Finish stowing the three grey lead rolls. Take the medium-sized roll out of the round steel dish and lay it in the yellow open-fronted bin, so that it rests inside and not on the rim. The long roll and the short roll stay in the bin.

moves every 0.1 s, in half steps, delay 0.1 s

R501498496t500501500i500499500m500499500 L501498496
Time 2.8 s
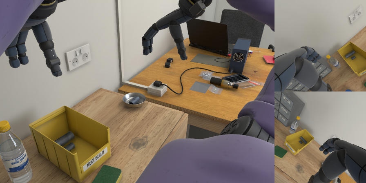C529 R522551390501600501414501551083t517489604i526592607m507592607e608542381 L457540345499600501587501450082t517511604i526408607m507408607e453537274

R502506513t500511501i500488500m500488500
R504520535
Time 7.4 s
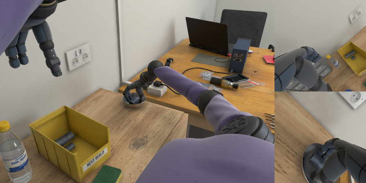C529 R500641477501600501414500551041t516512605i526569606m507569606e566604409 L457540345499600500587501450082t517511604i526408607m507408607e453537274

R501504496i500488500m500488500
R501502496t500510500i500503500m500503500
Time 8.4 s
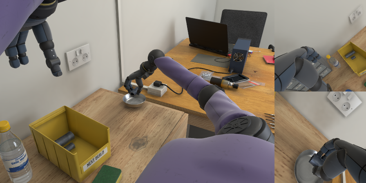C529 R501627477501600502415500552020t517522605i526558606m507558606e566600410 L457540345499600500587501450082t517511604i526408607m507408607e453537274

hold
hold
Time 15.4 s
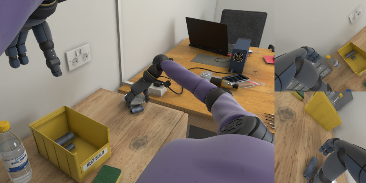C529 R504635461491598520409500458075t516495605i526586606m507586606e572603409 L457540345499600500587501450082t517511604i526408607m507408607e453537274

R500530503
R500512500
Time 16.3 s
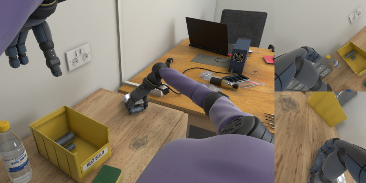C529 R504643462492597521409501458055t517505606i526576606m507576606e570606409 L457540345499600500587501450082t517511604i526408607m507408607e453537274

Rt500501500i500498500m500499500
R501494496t501513499i500492499m500496499
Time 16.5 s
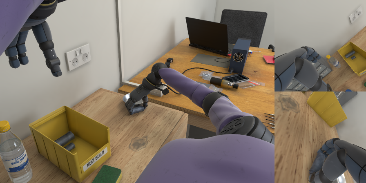C529 R503643462492597521409501458052t517507606i526574607m507574607e570606409 L457540345499600500587501450082t517511604i526408607m507408607e453537274

R503490490t502525497i500483497m500491499
R506482487t502535492i500476494m500487498
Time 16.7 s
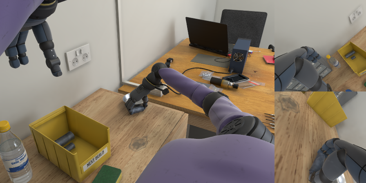C529 R503643462492597521409501458050t517508606i526574606m507574606e570606409 L457540345500600500587501450082t517511604i526408607m507408607e453537274

R509464484t502532493m500487498
R509446484t502532492i500474493m500484497e515476505
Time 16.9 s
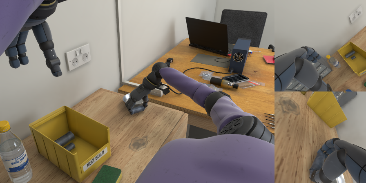C529 R504642461492597521409501459047t517511605i526574606m507574606e572605408 L457540345500600500587501450082t517511604i526408607m507408607e453537274

R501428477
R494418474
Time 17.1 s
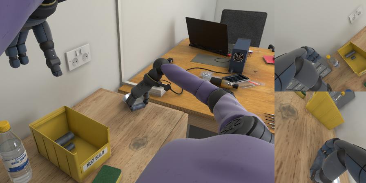C529 R505636459492597521409501459047t517511605i526574606m507574606e574603409 L457540345499600500587501450082t517511604i526408607m507408607e453537274

R496442480
hold
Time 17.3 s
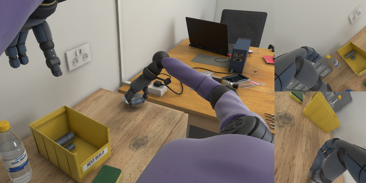C529 R504627457491597521409501458047t517512605i526574606m507574606e576600409 L457540345499600500587501450082t517511604i526408607m507408607e453537274

R500496497
R500496497
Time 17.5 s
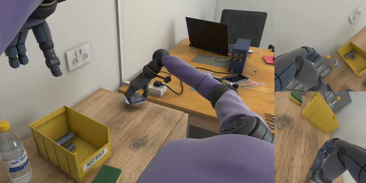C529 R504627457492597521409501459047t517512605i526574606m507574606e576599409 L457540345500600500587501450082t517511604i526408607m507408607e453537274

R498492493
R487476478
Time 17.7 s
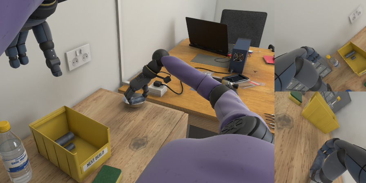C529 R504627457492597521409501459046t517512605i526574606m507574606e576599409 L457540345500600500587501450082t517511604i526408607m507408607e453537274

R473456461500502500500
R458444438498506499500
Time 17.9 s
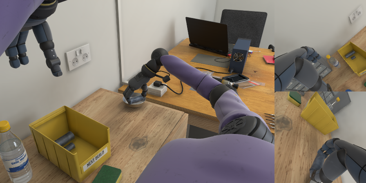C529 R502624454492597521409501459046t517512605i526574606m507574606e576599409 L457540345499600500587501450082t517511604i526408607m507408607e453537274

R446442422500508497500
R440446414500508497500
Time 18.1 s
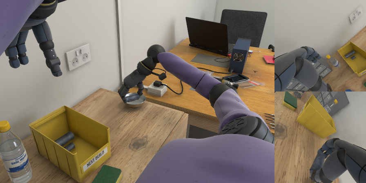C529 R497618447493598520408502461046t517512605i526574606m507574606e575598410 L457540345499600500587501450082t517511604i526408607m507408607e453537274

R437452411498508496500
R433456409498510496500
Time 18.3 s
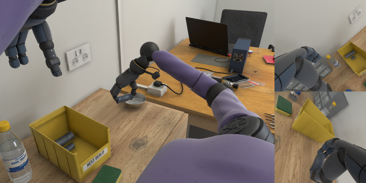C529 R490613438495598521407503464046t517512605i526574606m507574606e573598410 L457540345499600500587501450082t517511604i526408607m507408607e453537274

R433460406500510497500
R435466407500510497500
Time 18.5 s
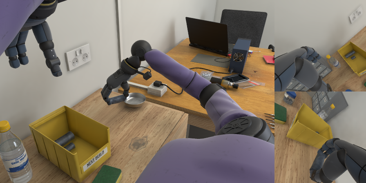C529 R483609429497598520406504467046t517512605i526574606m507574606e567599411 L457540345500600500587501450082t517511604i526408607m507408607e453537274

R436470408498510496500
R435474407498510496500
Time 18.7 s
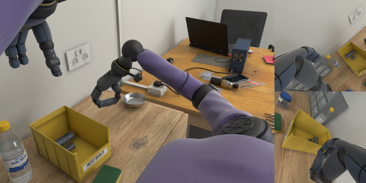C529 R476606419500598520404506471046t517512605i526574606m507574606e560599411 L457540345499600500587501450082t517511604i526408607m507408607e453537274

R435478407500510497500e420494492
R436486408500508497500
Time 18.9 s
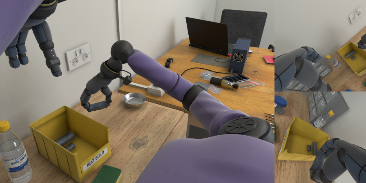C529 R469604409502598520404507474046t517512605i526574606m507574606e552600411 L457540345499600500587501450082t517511604i526408607m507408607e453537274

R442494414500506497500
R451502429
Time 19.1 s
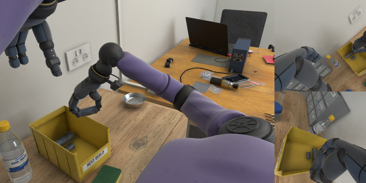C529 R462603400504598520403508477046t517512605i526574606m507574606e544599409 L457540345499600500587501450082t517511604i526408607m507408607e453537274

R462502446500502500500
R481500470t501530492i500474493
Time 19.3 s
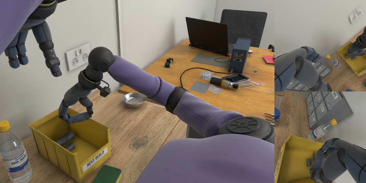C529 R457604393505598520403509478046t517512605i526574606m507574606e537599407 L457540345500600500587501450082t517511604i526408607m507408607e453537274

hold
hold
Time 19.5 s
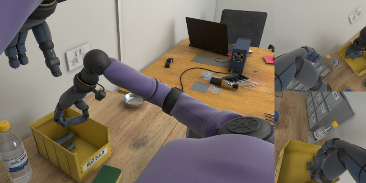C529 R455604391505598520403509479046t517512605i526574606m507574606e533599406 L457540345500600500587501450082t517511604i526408607m507408607e453537274

R503496497
R501500496
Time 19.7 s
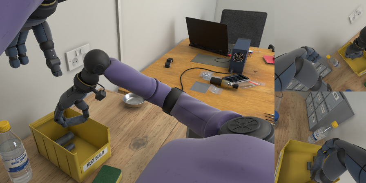C529 R455604391505598520403509479046t516512605i526573606m507574606e533599406 L457540345499600500587501450082t517511604i526408607m507408607e453537274

R503522500
R504550501
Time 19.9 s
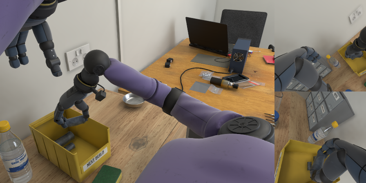C529 R455605391504598520403509479046t516512605i526573606m507574606e534600406 L457540345499600500587501450082t517511604i526408607m507408607e453537274

R505574504
R505588504
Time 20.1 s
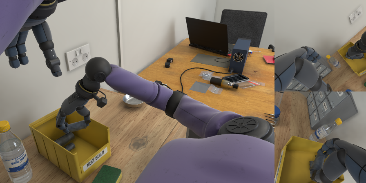C529 R456612391504598520403509479046t516512605i526573606m507573606e536602406 L457540345499600500587501450082t517511604i526408607m507408607e453537274

R504594498501500498500
R504592495
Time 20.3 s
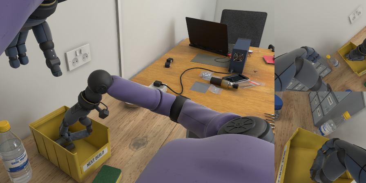C529 R456622392505598520403509479045t516512605i526573606m507573606e539607406 L457540345500600500587501450082t517511604i526408607m507408607e453537274

R504580495
R503566497
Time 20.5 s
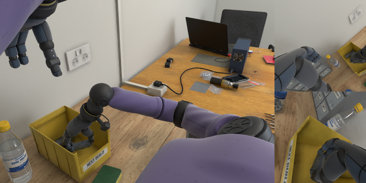C529 R457632392505598520403510479045t516512605i526573606m507573606e542612405 L457540345500600500587501450082t517511604i526408607m507408607e453537274

R501546498
R501526498
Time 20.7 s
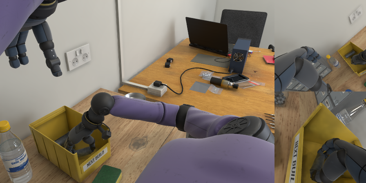C529 R457639392505598520403510479045t516512605i526573606m507573606e545615404 L457540345499600500587501450082t517511604i526408607m507408607e453537274

R501510498
hold
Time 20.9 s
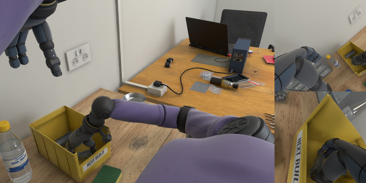C529 R457642392505598520403509479045t516512605i526573606m507573606e545616404 L457540345499600500587501450082t517511604i526408607m507408607e453537274

hold
hold
R501504498t501516498i500487498m500492499
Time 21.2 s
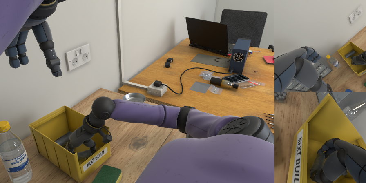C529 R457642392505598520403509479045t516512605i526573606m507573606e546616404 L457540345499600500587501450082t517511604i526408607m507408607e453537274

Rt500501500i500501500m500501500
R501504498t500498500i500502500m500502500
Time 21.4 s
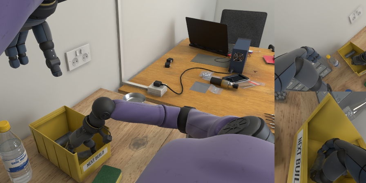C529 R457642392504598520403509479046t516512605i526573606m507573606e546616404 L457540345499600500587501450082t517511604i526408607m507408607e453537274

Rt500496500i500504500m500504500
R501494498t500488500i500510500m500510500
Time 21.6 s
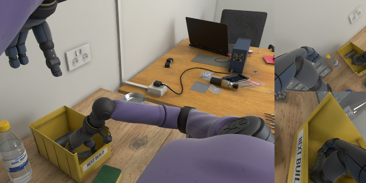C529 R457642392504598520403509479050t516509605i526575606m507575606e546617404 L457540345499600500587501450082t517511604i526408607m507408607e453537274

R501484498t501484500i500515500m500515500
R501466498t501484499i500515499m500511500
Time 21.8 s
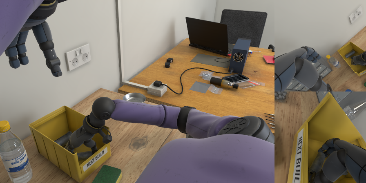C529 R457642392505598520403509479061t516503605i526580606m507580606e546617404 L457540345500600500587501450082t517511604i526408607m507408607e453537274

R500446497t501495500i500503500m500502500
R500422497t500501500i500497500m500497500
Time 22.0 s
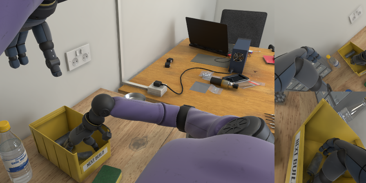C529 R457638392505598520403509479080t516493605i526589606m507589606e545615404 L457540345500600500587501450082t517511604i526408607m507408607e453537274

R501406496t500504500
R502398494t500503500
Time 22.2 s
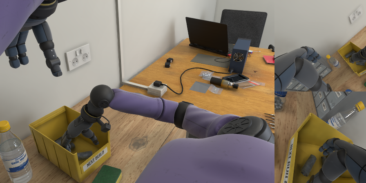C529 R457629392505598520403509479076t517494605i526586606m507586606e543612405 L457540345499600500587501450082t517511604i526408607m507408607e453537274

R502396494i500499500m500499500
R508398494
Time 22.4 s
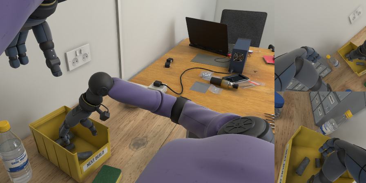C529 R457618392505598520403509479073t517496605i526585606m507585606e540608406 L457540345499600500587501450082t517511604i526408607m507408607e453537274

R516406490e479452509
R527424484
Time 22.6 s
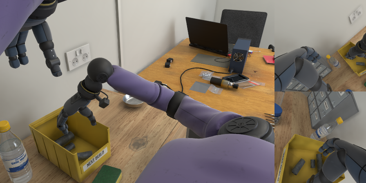C529 R458608391505598520403509479072t517497605i526585606m507585606e537603406 L457540345499600500587501450082t517511604i526408607m507408607e453537274

R534446482
R525468487
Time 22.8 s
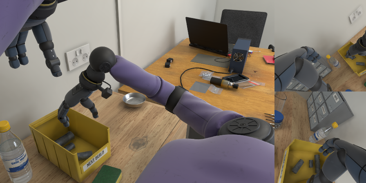C529 R461601390505598520403509479072t517497605i526585606m507585606e536599408 L457540345500600500587501450082t517511604i526408607m507408607e453537274

R509488492
hold
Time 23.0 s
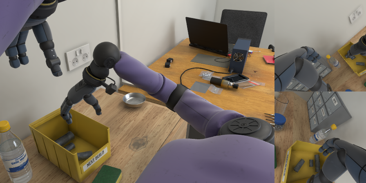C529 R463598389505598520403509479072t517497605i526585606m507585606e537597408 L457540345499600500587501450082t517511604i526408607m507408607e453537274

hold
hold
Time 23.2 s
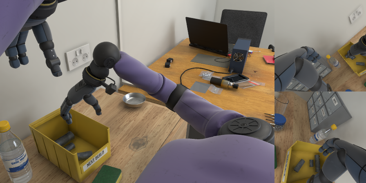C529 R463599389505598520403510479072t517497605i526585606m507585606e537597408 L457540345500600500587501450082t517511604i526408607m507408607e453537274

hold
hold
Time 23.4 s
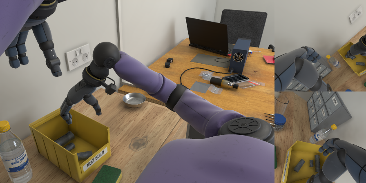C529 R463599389505598520403510479072t517497605i526585606m507585606e537597408 L457540345499600500587501450082t517511604i526408607m507408607e453537274

hold
hold
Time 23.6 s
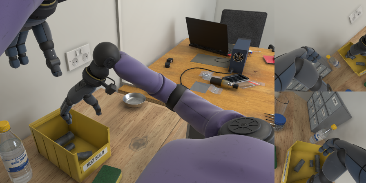C529 R463599389505598520403510479072t517497605i526585606m507585606e537597408 L457540345499600500587501450082t517511604i526408607m507408607e453537274

hold
hold
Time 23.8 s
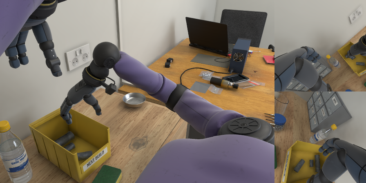C529 R463599389505598520403510479072t517497605i526585606m507585606e537597408 L457540345499600500587501450082t517511604i526408607m507408607e453537274

done
